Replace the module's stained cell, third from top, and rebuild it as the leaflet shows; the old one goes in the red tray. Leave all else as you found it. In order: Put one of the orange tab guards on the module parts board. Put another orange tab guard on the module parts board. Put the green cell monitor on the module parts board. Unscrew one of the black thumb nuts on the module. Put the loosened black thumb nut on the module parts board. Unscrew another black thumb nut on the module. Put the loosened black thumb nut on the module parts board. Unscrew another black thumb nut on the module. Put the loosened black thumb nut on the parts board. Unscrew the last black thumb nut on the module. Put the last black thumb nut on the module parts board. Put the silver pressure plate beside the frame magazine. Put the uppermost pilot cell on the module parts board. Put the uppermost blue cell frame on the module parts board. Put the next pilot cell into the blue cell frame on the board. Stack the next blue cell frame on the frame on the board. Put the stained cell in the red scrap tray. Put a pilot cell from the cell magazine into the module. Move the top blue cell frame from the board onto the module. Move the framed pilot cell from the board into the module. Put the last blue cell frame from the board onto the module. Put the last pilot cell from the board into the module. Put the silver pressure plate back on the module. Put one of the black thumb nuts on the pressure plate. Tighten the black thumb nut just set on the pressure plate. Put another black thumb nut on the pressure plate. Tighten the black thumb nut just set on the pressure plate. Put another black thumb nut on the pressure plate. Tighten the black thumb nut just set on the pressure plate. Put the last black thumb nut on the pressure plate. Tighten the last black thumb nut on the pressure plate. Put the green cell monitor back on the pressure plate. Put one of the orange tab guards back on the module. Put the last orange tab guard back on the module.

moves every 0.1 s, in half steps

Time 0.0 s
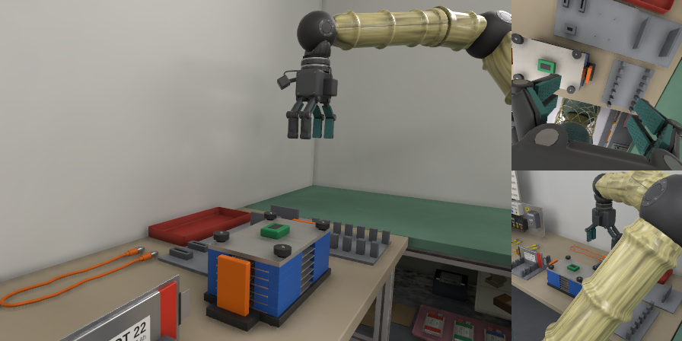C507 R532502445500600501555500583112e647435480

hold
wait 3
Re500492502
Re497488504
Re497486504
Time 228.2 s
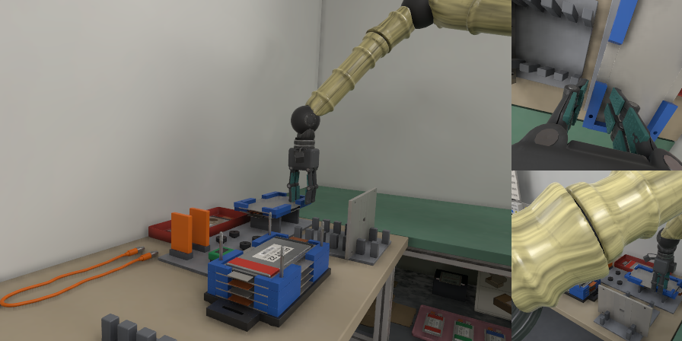C507 R535548509500600500417500555040e620406520

hold
hold
hold
hold
hold
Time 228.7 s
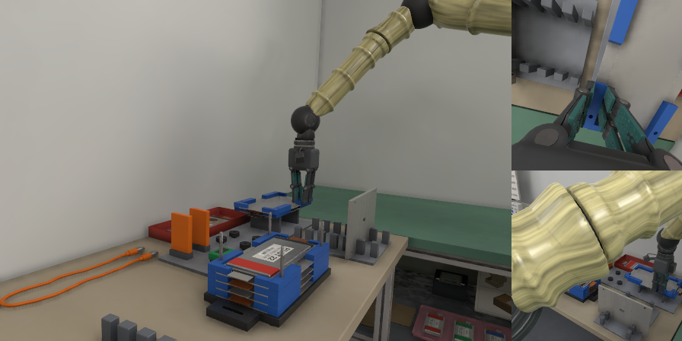C507 R535548508500600500417500555018e620406520

R500488500e509498504
R498476498e512490502
R499464485e513478498
R498456469e509472494
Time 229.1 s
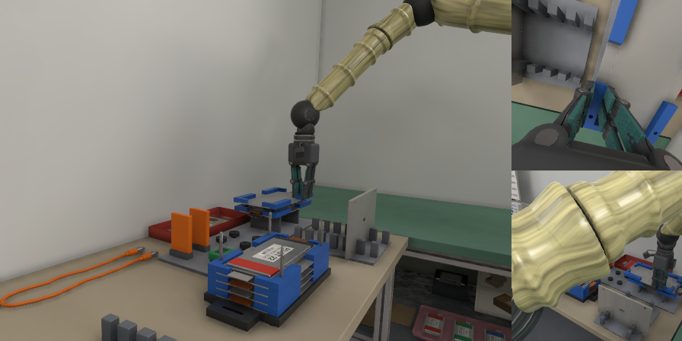C507 R535543507501600500417501555018e621403520

R497452444
R495454423
R494462409500498502500
R494470401e475466464
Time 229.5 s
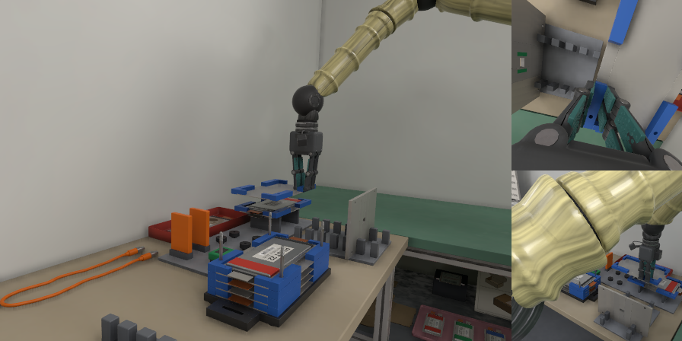C507 R534535493500600500416500555018e619395514

R495478397500498500500e467474461
R492484398
R492488398498498502500
R495492397498498502500e459480453
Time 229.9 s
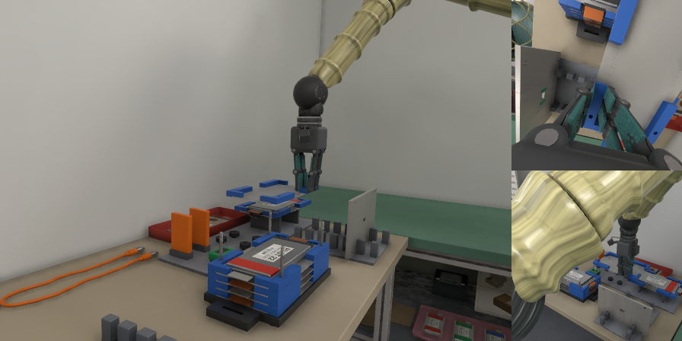C507 R533532467501600500416500554018e610388504

R495494395500498502500e456482448
R493496394500498502500e454484444
R493496396
R495498397498498502500
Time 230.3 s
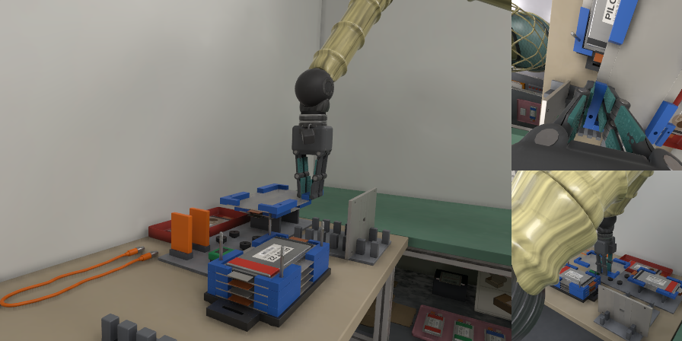C507 R532532444501600501415500553018e599385490

R495500397e456490438
R494502399500498502500e456494436
R495504407
R494506417498498502500
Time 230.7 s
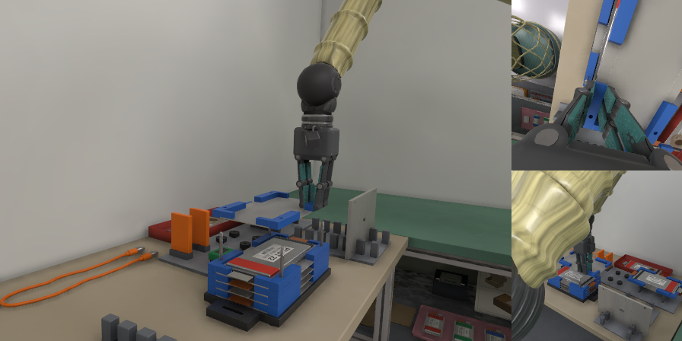C507 R531533425501600501415500552018e589383476

R497506434498498502500
R498506451
R498504469
R498502481
